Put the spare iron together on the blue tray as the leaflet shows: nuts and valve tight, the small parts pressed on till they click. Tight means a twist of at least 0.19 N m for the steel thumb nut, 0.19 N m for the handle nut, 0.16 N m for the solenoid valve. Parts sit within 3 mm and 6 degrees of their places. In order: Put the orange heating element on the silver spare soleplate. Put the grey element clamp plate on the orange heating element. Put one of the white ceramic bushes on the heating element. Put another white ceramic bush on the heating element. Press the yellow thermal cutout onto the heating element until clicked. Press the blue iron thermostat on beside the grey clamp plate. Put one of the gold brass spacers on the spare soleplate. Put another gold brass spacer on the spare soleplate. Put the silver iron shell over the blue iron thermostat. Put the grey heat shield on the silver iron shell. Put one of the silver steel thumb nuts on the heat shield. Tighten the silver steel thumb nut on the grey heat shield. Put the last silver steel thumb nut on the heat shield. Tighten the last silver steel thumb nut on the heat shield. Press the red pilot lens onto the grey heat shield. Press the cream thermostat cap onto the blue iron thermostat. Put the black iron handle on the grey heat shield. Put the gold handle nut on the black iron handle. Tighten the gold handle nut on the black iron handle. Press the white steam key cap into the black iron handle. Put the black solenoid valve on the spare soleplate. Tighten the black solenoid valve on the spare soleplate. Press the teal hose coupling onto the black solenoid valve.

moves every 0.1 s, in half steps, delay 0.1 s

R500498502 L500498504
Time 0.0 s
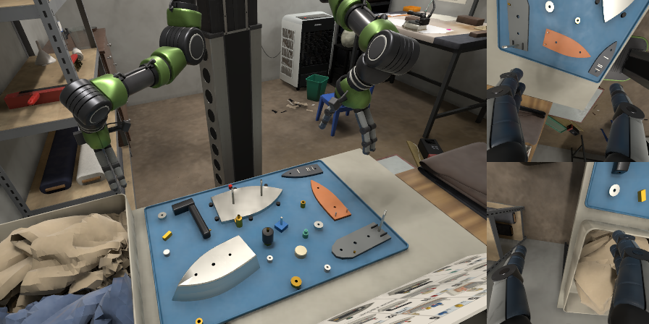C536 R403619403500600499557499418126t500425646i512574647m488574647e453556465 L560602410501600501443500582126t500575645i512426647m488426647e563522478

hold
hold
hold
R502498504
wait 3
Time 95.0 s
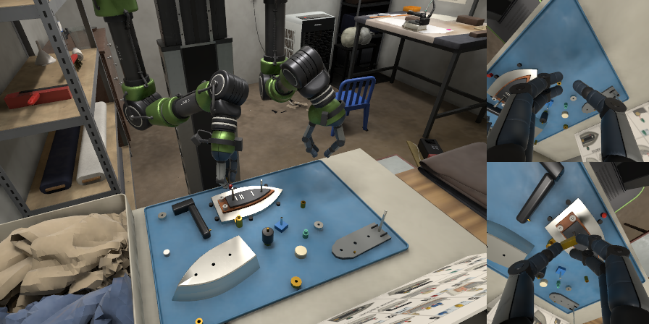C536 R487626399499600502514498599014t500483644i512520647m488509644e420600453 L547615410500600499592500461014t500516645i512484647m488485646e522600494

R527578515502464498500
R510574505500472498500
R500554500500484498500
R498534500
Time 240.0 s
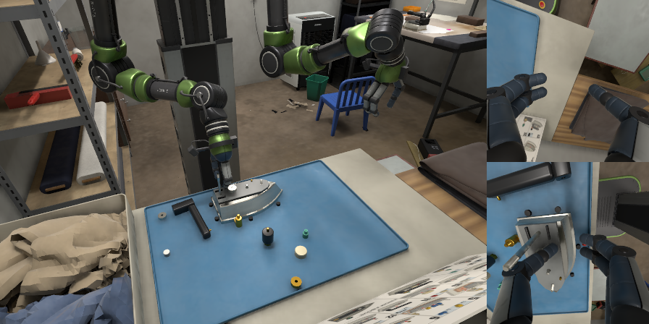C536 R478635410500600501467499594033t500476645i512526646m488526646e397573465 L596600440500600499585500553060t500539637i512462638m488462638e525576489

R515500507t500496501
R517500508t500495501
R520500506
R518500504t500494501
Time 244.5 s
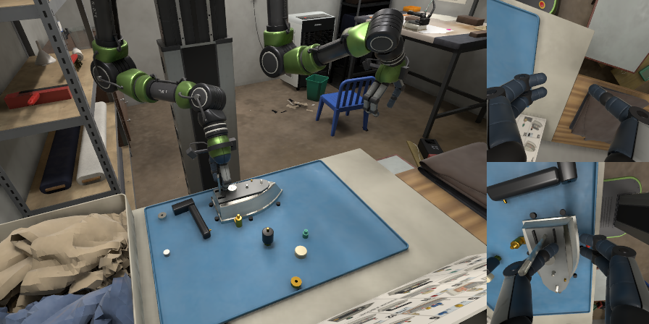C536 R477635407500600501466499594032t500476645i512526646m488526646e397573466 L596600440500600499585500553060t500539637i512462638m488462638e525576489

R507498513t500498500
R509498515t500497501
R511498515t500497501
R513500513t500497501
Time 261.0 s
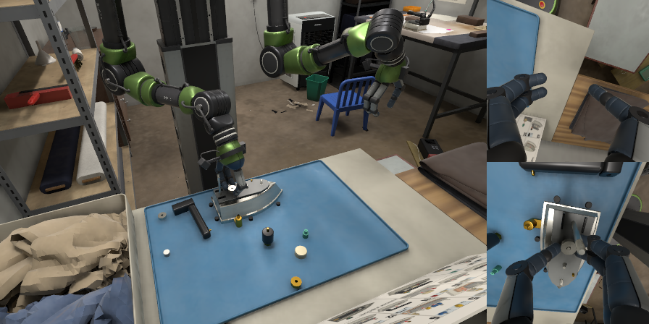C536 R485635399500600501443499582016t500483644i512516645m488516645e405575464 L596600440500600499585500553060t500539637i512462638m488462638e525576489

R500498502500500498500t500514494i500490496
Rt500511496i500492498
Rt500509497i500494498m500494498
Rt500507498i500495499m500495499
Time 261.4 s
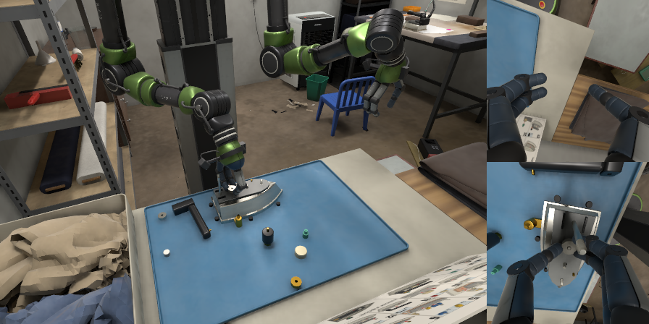C536 R485635399500600501443499582014t500483644i512515645m488515645e405575464 L596600440500600499585500553060t500539637i512462638m488462638e525576489

Rt500508497i500494498m500494498
Rt500516494i500488496m500488496
Rt500520491i500485494m500485494
Rt500520491i500484494m500485494
Rt500520491
hold
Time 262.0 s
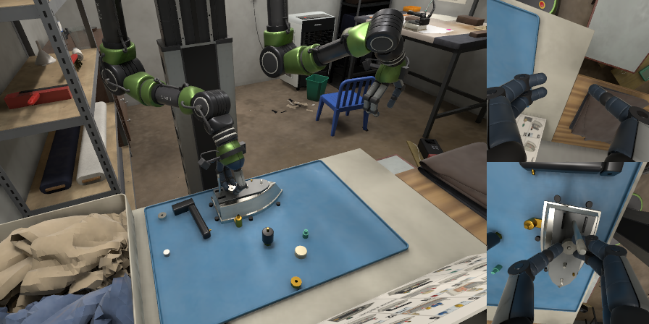C536 R485635399500600501443499582012t500485644i512514645m488514645e405575464 L596600440500600499585500553060t500539637i512462638m488462638e525576489

hold
R498498502500524500500
R498498502500546500500
R498498502498564500500
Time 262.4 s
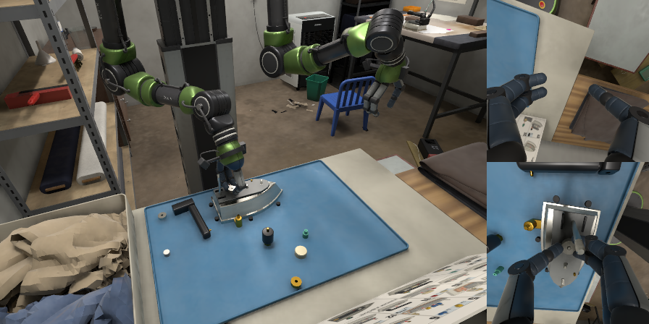C536 R485635399500600502453499588012t500485644i512514645m488513645e405575463 L596600440500600499585500553060t500539637i512462638m488462638e525576489

R498498502498568500500
R498498502498570500500
R498498502500570500500
R498498502500570500500
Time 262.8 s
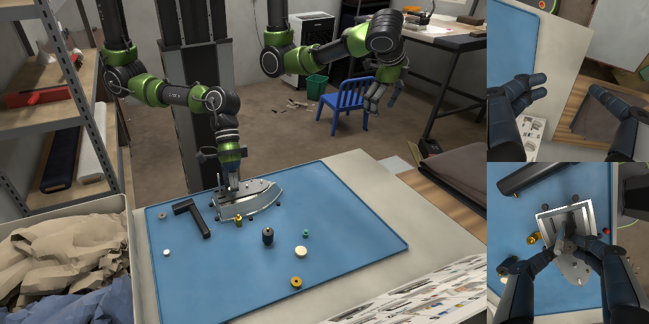C536 R485635399501600501497499600012t500485644i512514645m488513645e408576460 L596600440500600499585500553060t500539637i512462638m488462638e525576489

R500498502500570502500
R500498502500570502500
R500498502500566502500
R500498502500548500500
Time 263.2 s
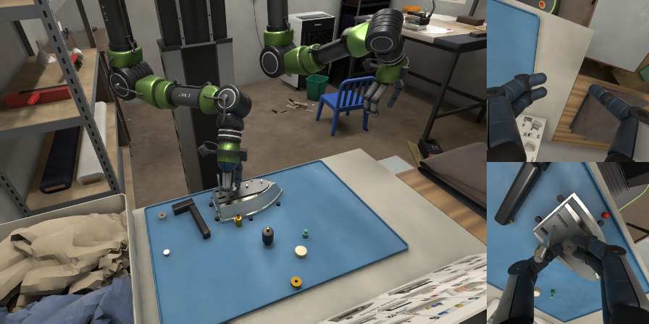C536 R485635399501600501533499594012t500485644i512514645m488513645e414576456 L596600440500600499585500553060t500539637i512462638m488462638e525576489

hold
hold
hold
hold
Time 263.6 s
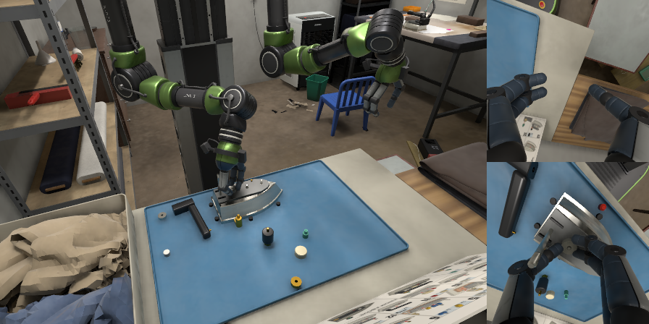C536 R485635400501600501543499590012t500485644i512514645m488513645e416577455 L596600440500600499585500553060t500539637i512462638m488462638e525576489

Rt500510496i500492497m500493497
Rt500501500i500499500m500499500
Rt500499500i500501500m500501500
Rt500498500i500503500m500503500
hold
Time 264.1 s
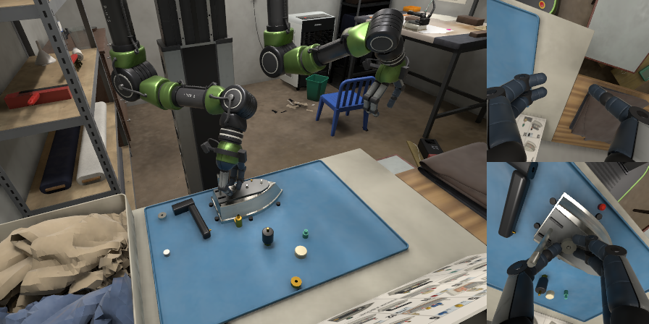C536 R485635400501600501543499590017t500481644i512516646m488515645e416577455 L596600440500600499585500553060t500539637i512462638m488462638e525576489

hold
hold
hold
Rt500500499
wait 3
R498500502500456500500
R498498502500412500500
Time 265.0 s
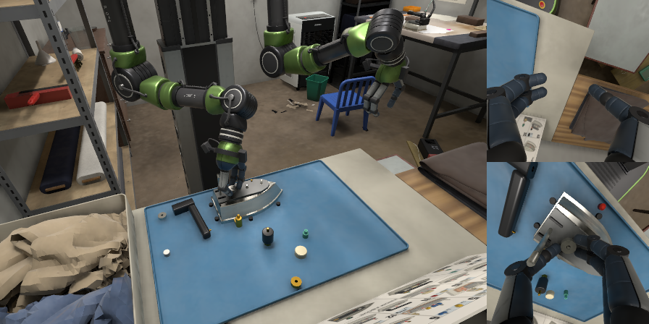C536 R485635400501600501542499591019t500481643i512517646m488517645e415577456 L596600440500600499585500553060t500539637i512462638m488462638e525576489

R498498502500380500500
R500496502498380498500t500501501
R500498500498414498500
hold
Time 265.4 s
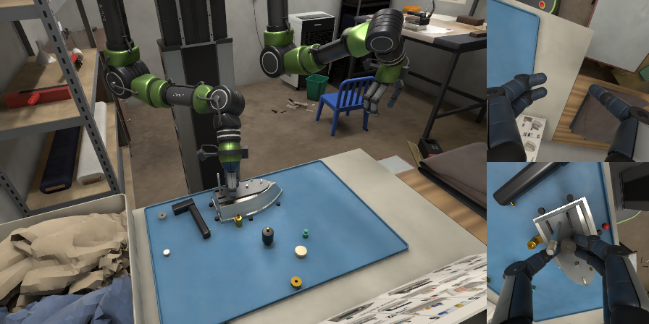C536 R485635400500600501472498596019t500481644i512517646m488517645e407576461 L596600440500600499585500553060t500539637i512462638m488462638e525576489

R500498500498486498500
Rt500501499
hold
Rt500497500i500504500m500504500
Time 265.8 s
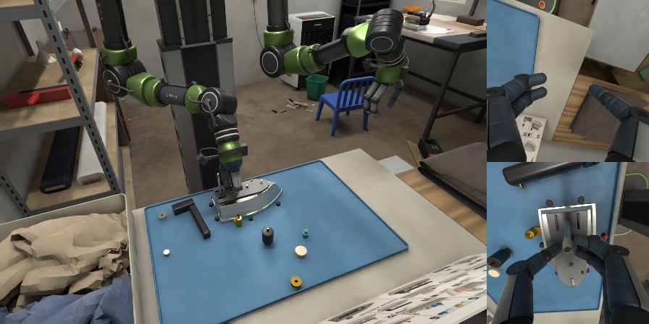C536 R485635399500600501466499594018t500482644i512517646m488517645e406575462 L596600440500600499585500553060t500539637i512462638m488462638e525576489

Rt500493501i500509501m500507501
Rt500493502m500508501
Rt500494501i500505501
hold
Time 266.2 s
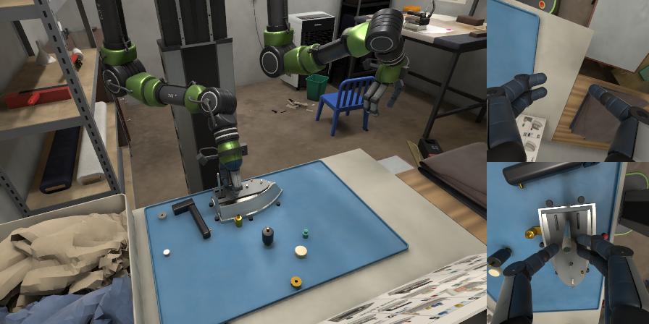C536 R485635399500600501466499594032t500475645i512525647m488524646e406575462 L596600440500600499585500553060t500539637i512462638m488462638e525576489

hold
Rm500501500
R495496512
R492494519
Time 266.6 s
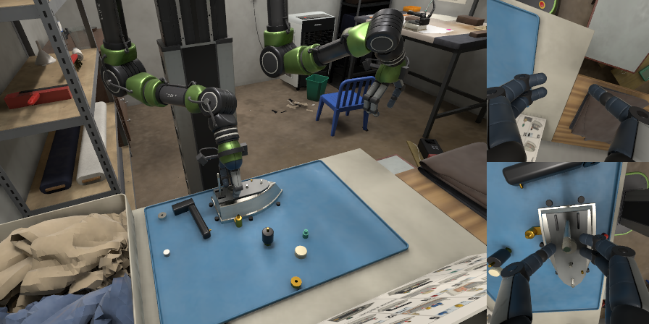C536 R485635400500600501466499594035t500473645i512526647m488525646e406575462 L596600440500600499585500553060t500539637i512462638m488462638e525576489

R492494519
hold
hold
hold
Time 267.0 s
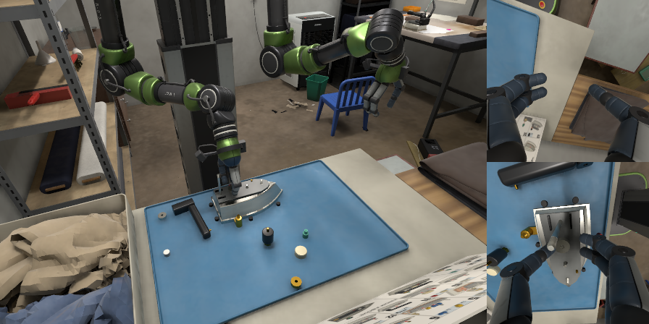C536 R484634402500600501466499594036t500472645i512526647m488525646e404575462 L596600440500600499585500553060t500539637i512462638m488462638e525576489

hold
R493498505
R489500507t500501501
R487500509
R485500509t500503500
R483500508
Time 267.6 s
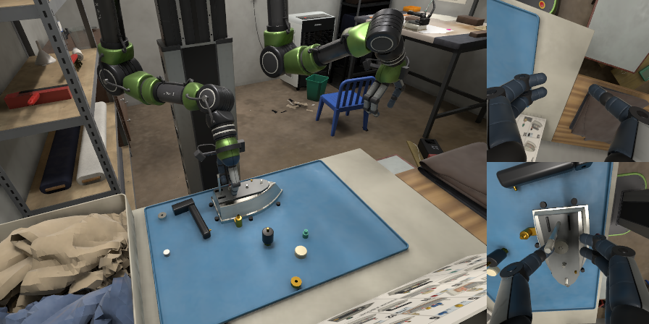C536 R483634403501600501466500594039t500469647i512526647m488525646e403575463 L596600440500600499585500553060t500539637i512462638m488462638e525576489

R483502508t500506499
R483502510t500508499
R485502513t500509498
R485502515502500500500t500510498
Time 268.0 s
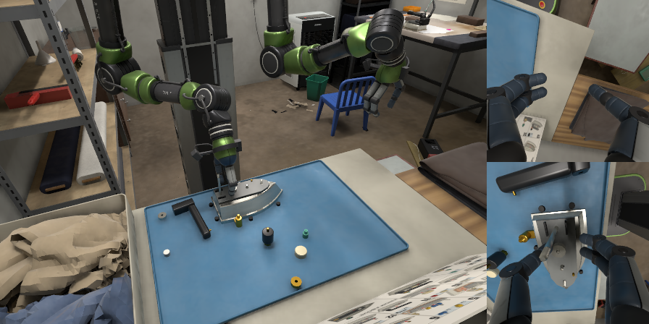C536 R480634403501600500466500594041t500467647i512526647m488525646e401574465 L596600440500600499585500553060t500539637i512462638m488462638e525576489

R486502517t500511497
R488502517t500512497
R492500517t500512497
R498500518t500511498
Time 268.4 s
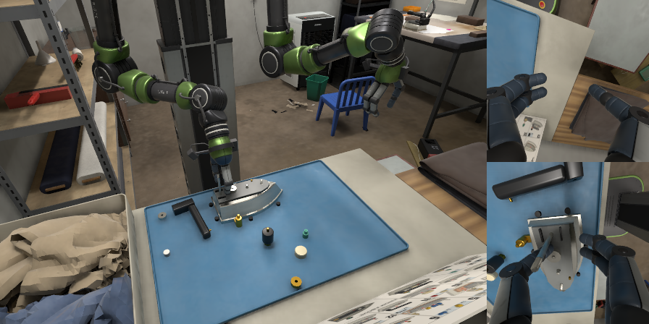C536 R478635405501600501467499594033t500475645i512526647m488525646e398574466 L596600440501600499585500553060t500539637i512462638m488462638e525576489

R498500518
R499502516t500502500
R497502514t500495501
R499500514t500492502
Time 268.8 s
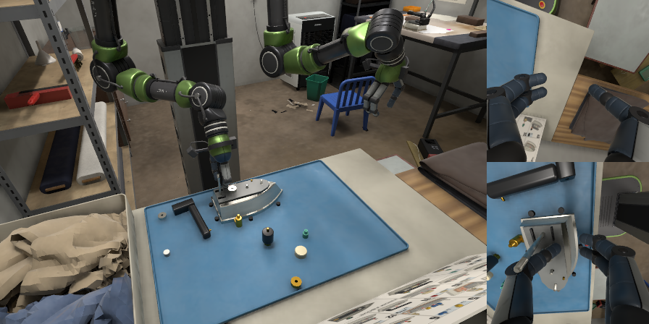C536 R478635408500600501466499594027t500481644i512526647m488525646e397573466 L596600440500600499585500553060t500539637i512462638m488462638e525576489

R503498514
R504496516
R506496517
R507498515t500499500
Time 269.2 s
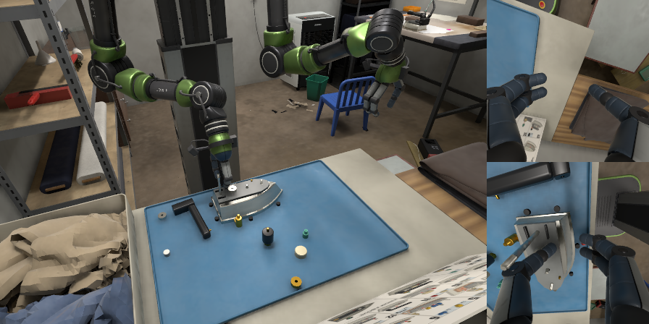C536 R479634410501600501466499594035t500474646i512526647m488525646e396573465 L596600440500600499585500553060t500539637i512462638m488462638e525576489

R509500511
R511500509
R511500507
R513498507
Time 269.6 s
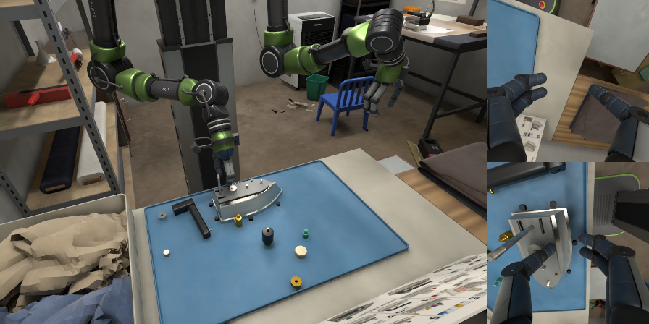C536 R480635412500600501466499594035t500473646i512526647m488525646e397573464 L596600440500600499585500553060t500539637i512462638m488462638e525576489

R514498505
R512500501
R510500499
R510500497
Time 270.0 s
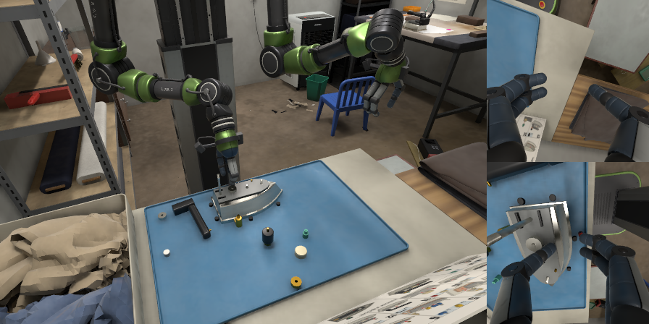C536 R483635412501600501466499594035t500473646i512526647m488525646e398574463 L596600440500600499585500553060t500539637i512462638m488462638e525576489

R513498495
R511500493
R509500493
R507500491
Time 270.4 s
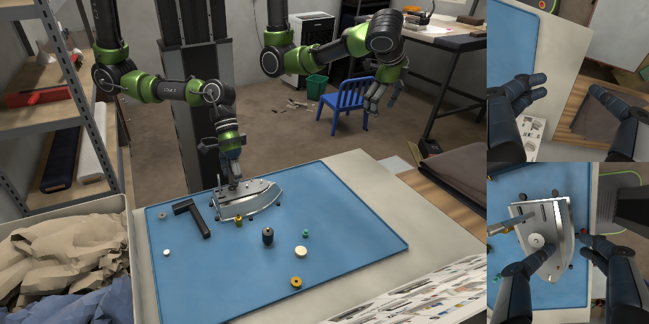C536 R485635411500600501466499594035t500473646i512526647m488525646e401575462 L596600440500600499585500553060t500539637i512462638m488462638e525576489

R505500490
R505500488
R503500488
R499498486
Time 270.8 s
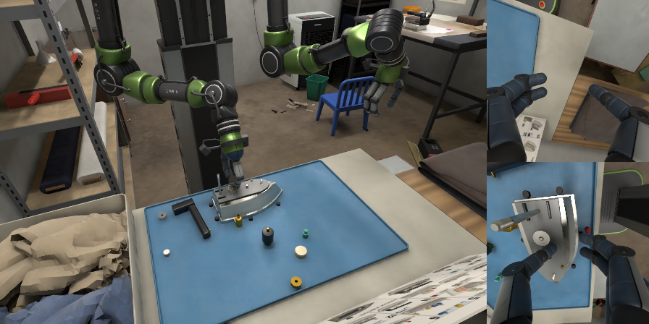C536 R486635409501600501466499594033t500475645i512526647m488525646e402575462 L596600440500600499585500553060t500539637i512462638m488462638e525576489

R497498486t500497501
R495498486
R493498485t500496501
R491500487t500496500
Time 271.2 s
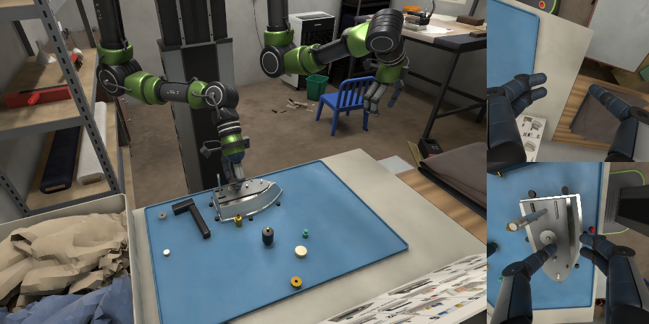C536 R486635407501600501466499594034t500474646i512526647m488525646e404575462 L596600440500600499585500553060t500539637i512462638m488462638e525576489

R487500489
R485500489
R481500490
R481500492
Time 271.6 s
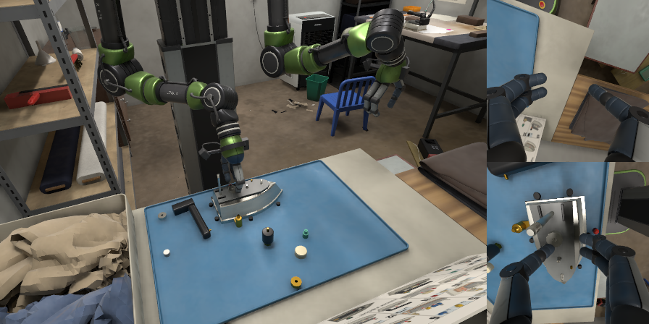C536 R486634404501600501466499594039t500469646i512526647m488525646e404575462 L597600440500600499585500553060t500539637i512462638m488462638e525576489

R478500496t500502500
R478502498t500504500
R478502502
R480500504t500507499
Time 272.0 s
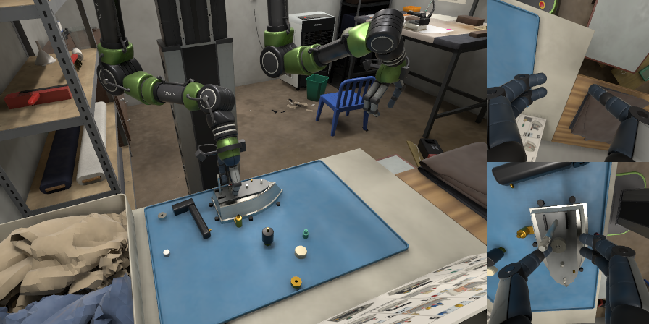C536 R483635403501600501466499594041t500467646i512526647m488525646e403575463 L596600440500600499585500553060t500539637i512462638m488462638e525576489

R479500506t500508499
R481500510t500510498
R481500514t500511498
R482500516t500512498
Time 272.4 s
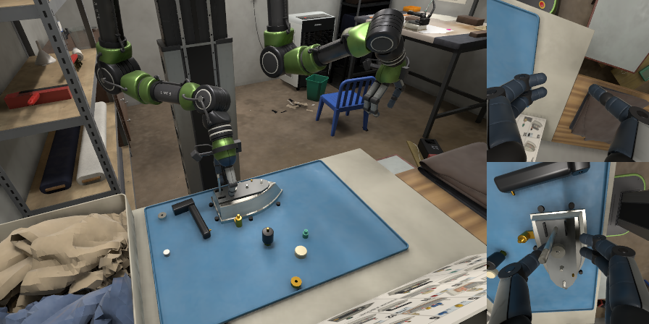C536 R480635403501600501466499594042t500467646i512526647m488525646e401574465 L596600440500600499585500553060t500539637i512462638m488462638e525576489

R484500519t500513498
R490500519t500513497
R494500520t500513497
R496500520t500513497
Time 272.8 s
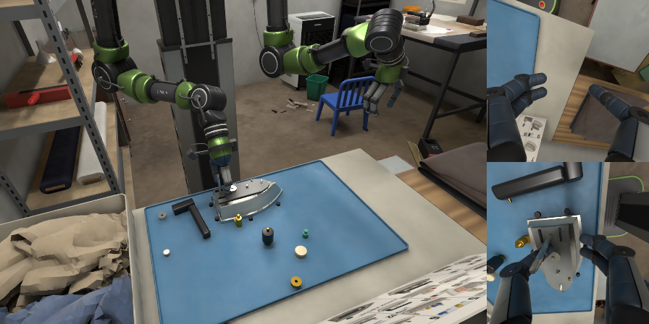C536 R478635406501600501467499594031t500477645i512526647m488525646e398574466 L596600440500600499585500553060t500539637i512462638m488462638e525576489

R498498518t500504499
R497500514t500497501
R499500512t500492502
R501500512
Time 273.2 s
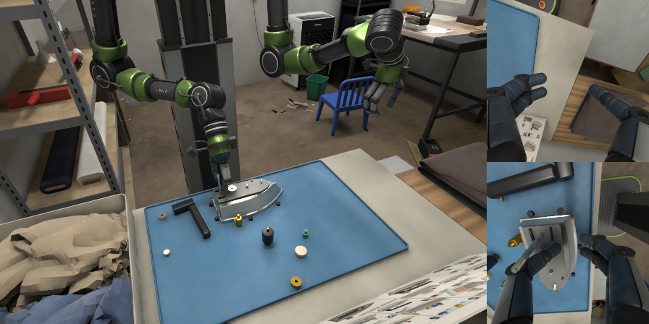C536 R478635408500600501466499594029t500480644i512526647m488525646e397573466 L596600440500600499585500553060t500539637i512462638m488462638e525576489

R503498514t500495501
R505498514
R507498515
R507500511
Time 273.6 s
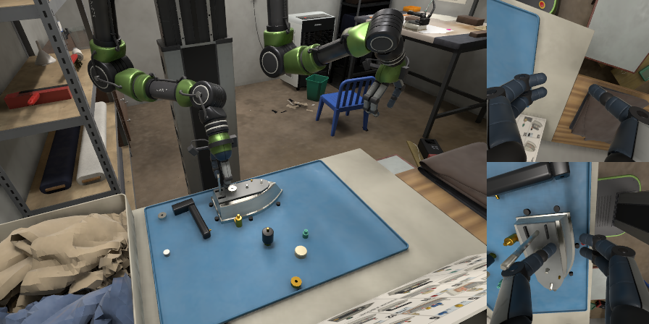C536 R478635410501600501466499594035t500474645i512526647m488525646e396573465 L596600440500600499585500553060t500539637i512462638m488462638e525576489

R509500509
R511500507
R513500507
R513500507
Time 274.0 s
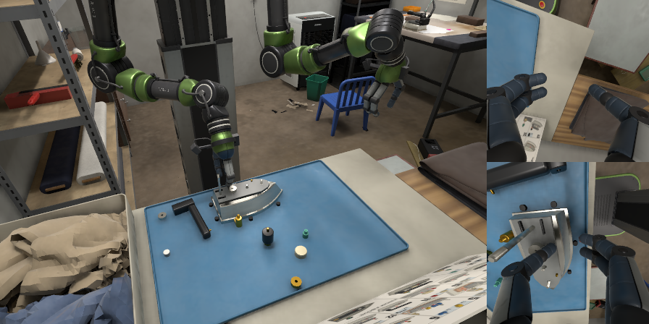C536 R480635411501600501466499594035t500473645i512526647m488525646e397574464 L596600440500600499585500553060t500539637i512462638m488462638e525576489

R512502503
R512502501
R510500497
R512500497
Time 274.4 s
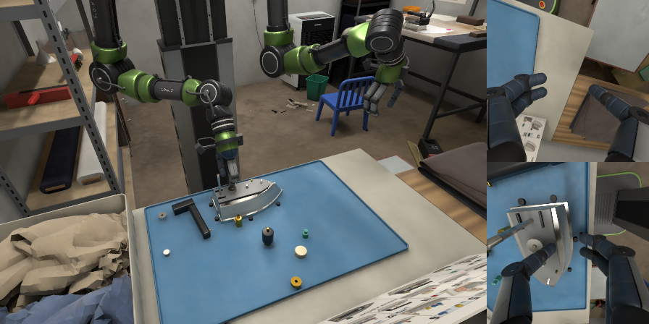C536 R483635412500600501466499594035t500474645i512526647m488525646e399574463 L596600440500600499585500553060t500539637i512462638m488462638e525576489

R513500495
R511500493
R507498491
R505498488
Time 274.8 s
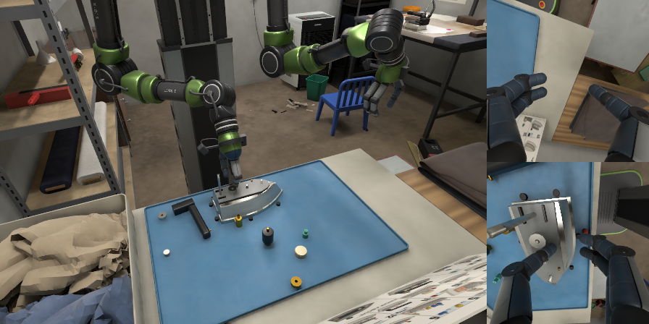C536 R485635411501600501466499594034t500474645i512526647m488525646e401575462 L596600440500600499585500553060t500539637i512462638m488462638e525576489

R505498488t500499500
R503498488
R501498488
R497498486t500497501
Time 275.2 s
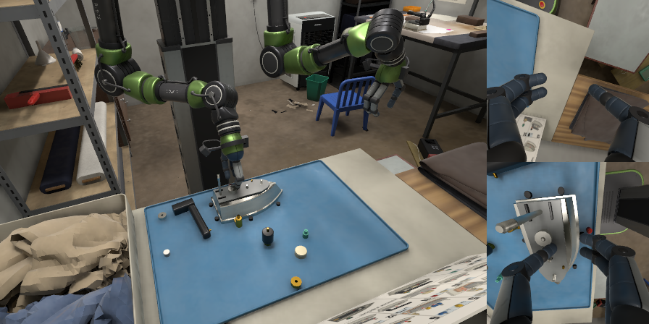C536 R486635408500600502466499594032t500477645i512526647m488525646e403575462 L596600440500600499585500553060t500539637i512462638m488462638e525576489

R493498485t500495501
R492498483t500493502
R498500504t500491502
Rt500489502
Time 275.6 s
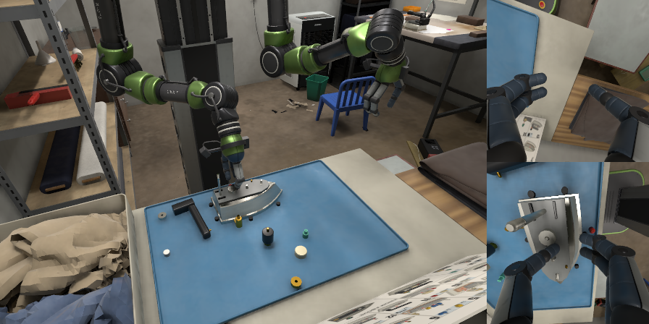C536 R486635407501600502466499594029t500480644i512526647m488525646e403575462 L597600440500600499585500553060t500539637i512462638m488462638e525576489

Rt500487502
Rt500490501
hold
hold
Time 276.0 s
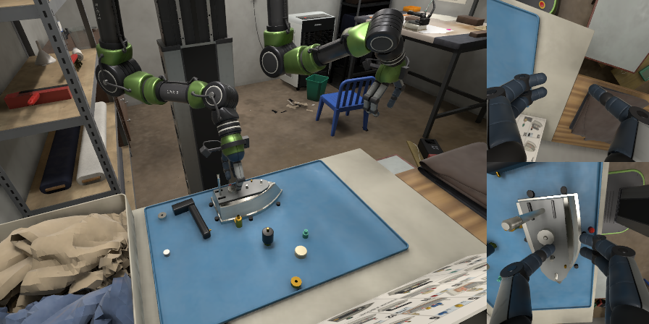C536 R486635408501600501466499594040t500469646i512526647m488525646e403575461 L596600440500600499585500553060t500539637i512462638m488462638e525576489

R500498500t500502500
R504496498498502500500t500505500
R503496486t500506500
R498498476
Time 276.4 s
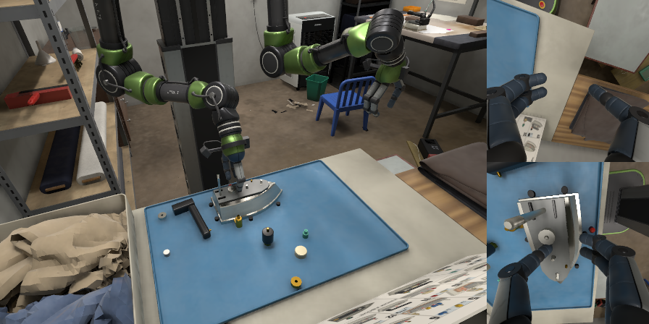C536 R487635407501600501466500594038t500471646i512526647m488525646e404575461 L596600440500600499585500553060t500539637i512462638m488462638e525576489

R487498469
R479498472t500501499
R478498482t500501499
hold
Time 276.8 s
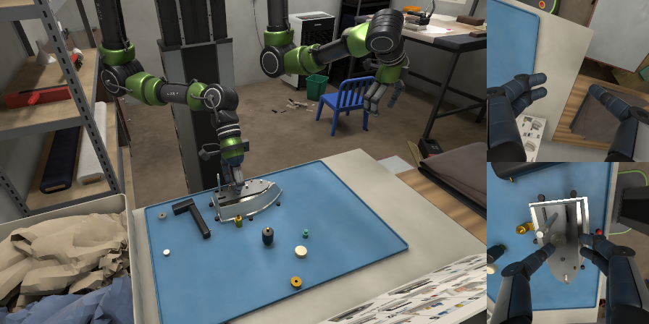C536 R485634402501600501467500594037t500472646i512526647m488525646e404575462 L596600440500600499585500553060t500539637i512462638m488462638e525576489

hold
hold
Rt500502500
R500500500t500503500
R503502494
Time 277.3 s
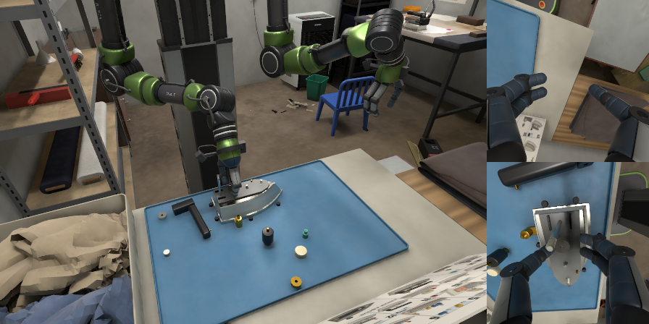C536 R484634401501600500467500594036t500472646i512526647m488525646e404575462 L596600440500600499585500553060t500539637i512462638m488462638e525576489

R505502488t500503499
R503502488
Rt500500499
Rt500499501
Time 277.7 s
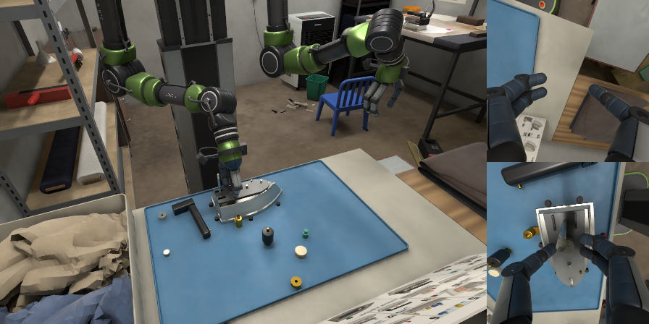C536 R485635400501600501467500594034t500474645i512526647m488525646e406575462 L596600440500600499585500553060t500539637i512462638m488462638e525576489

R500498502
Rt500499501
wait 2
R498500502500472500500t500505500i500495500m500496501
R498500502500446500500
